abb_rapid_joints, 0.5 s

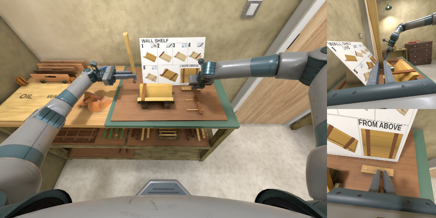R joints 93 37 -114 101 -126 57 80, 737 -207 51, 53 0 -85, 1 -100 0, 12. L joints 53 35 -47 56 -35 77 -92, 727 174 161, 5 -100 0, -100 -5 0, 15. Torso joints 680. Base. Head 0 52. Camera 132 1 597, 61 0 -79, 0 -100 0
T_ROB_R: MoveAbsJ [93.5,37.0,-114.4,101.2,-126.0,57.1,79.9], vmax, fine, tool0;
T_ROB_R: g_MoveTo 12.3;
T_ROB_L: MoveAbsJ [53.0,35.0,-46.7,56.4,-34.8,77.0,-91.6], vmax, fine, tool0;
T_ROB_L: g_MoveTo 14.8;
Set_torso [679.8];
Set_base [0.0,0.0,0.0];
Set_head [-0.1,52.0];

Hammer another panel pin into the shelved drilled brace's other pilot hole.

T_ROB_R: MoveAbsJ [91.9,37.6,-114.2,102.2,-132.1,56.8,83.3], vmax, fine, tool0;
T_ROB_R: g_MoveTo 9.3;
T_ROB_L: MoveAbsJ [53.0,35.0,-46.7,56.4,-34.7,77.1,-91.6], vmax, fine, tool0;
T_ROB_L: g_MoveTo 0.0;
Set_base [0.1,0.0,0.0];
